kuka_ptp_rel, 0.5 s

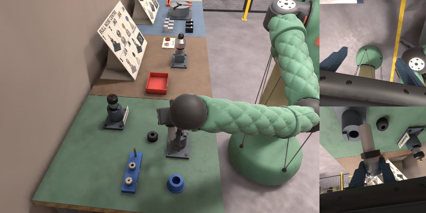R joints 73 -16 58 79 68 108 81, 778 -559 168, -57 -36 -74, 50 -87 4, 32. L joints 106 39 -84 116 -72 99 -101, 636 77 278, 0 0 -100, 0 -100 0, 110. Torso joints 615. Camera 1250 -420 677, -68 -26 -69, -35 94 -1

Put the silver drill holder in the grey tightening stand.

R: PTP_REL {A1 -3.98, A2 -1.52, A3 -4.04, A4 0.48, A5 -7.72, A6 -3.18, A7 -5.91}
R: GRIP(1.4)
